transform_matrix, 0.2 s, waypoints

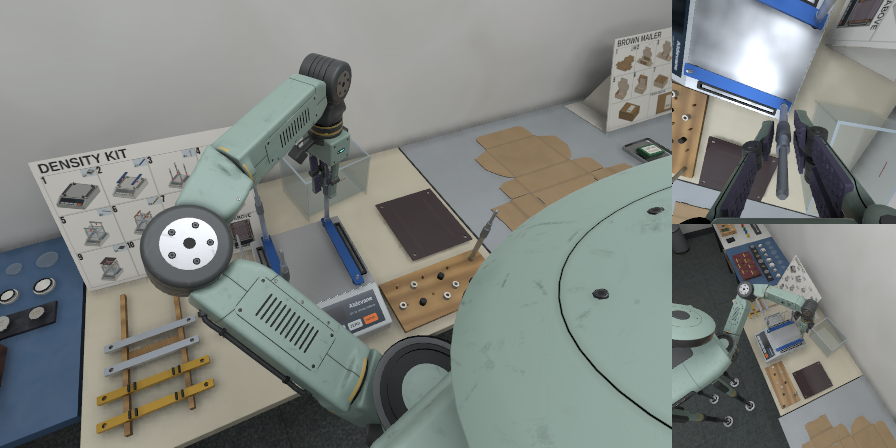R 664 -173 1011, 0 0 -100, 99 12 0, 23. Base. Camera 207 156 1542, 51 -40 -76, -60 -80 1
matrix: -0.117 0.993 -0.003 0.664 0.993 0.117 0.000 -0.173 0.000 -0.003 -1.000 1.011; gripper: 0.023
base: 0.000 0.000 0.000

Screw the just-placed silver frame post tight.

matrix: 0.101 0.995 -0.003 0.664 0.995 -0.101 0.000 -0.172 0.000 -0.003 -1.000 1.011; gripper: 0.009
